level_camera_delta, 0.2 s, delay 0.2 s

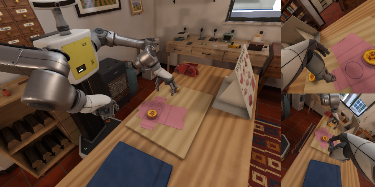R -164 364 327, 0 100 0, 70 0 71, 0, tips 27 86 102, 31 118 131, 5 44 71, -11 41 63. L 107 481 635, 0 100 0, -91 0 42, 77, tips 11 -4 134, 26 -98 136, 7 -98 135, -11 -43 71. Base. Camera 581, -5 61 79, 100 8 0

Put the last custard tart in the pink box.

R500500500t500500500i500500500m500500499r500500500 L562504577500500500499t500500500i500500500m500500500r500500499 B500500500
